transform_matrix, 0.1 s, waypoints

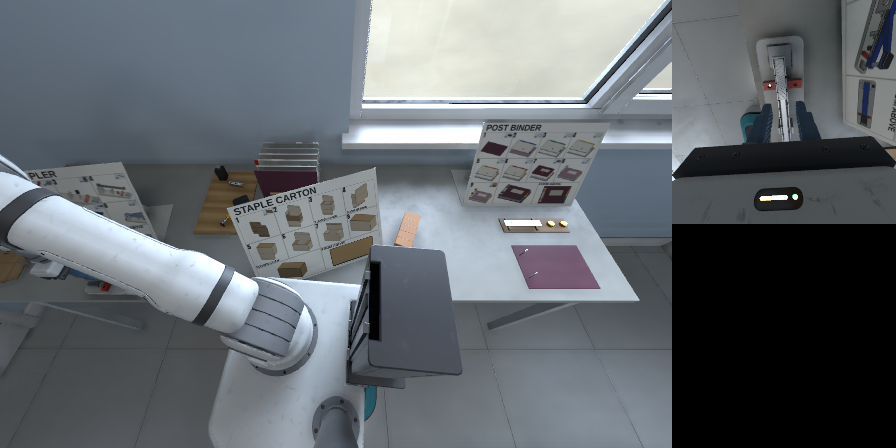R 654 -129 109, 0 0 -100, 8 -100 0, 29. Base. Head -85 58. Camera -70 81 793, 5 -53 -85, -100 -9 0
matrix: 0.997 0.075 0.000 0.654 0.075 -0.997 0.002 -0.129 0.000 -0.002 -1.000 0.109; gripper: 0.029
base: 0.000 0.000 0.000
head: -1.483 1.011

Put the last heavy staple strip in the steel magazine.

matrix: 0.998 0.067 0.000 0.640 0.067 -0.998 0.002 -0.139 0.000 -0.002 -1.000 0.108
head: -1.471 1.013
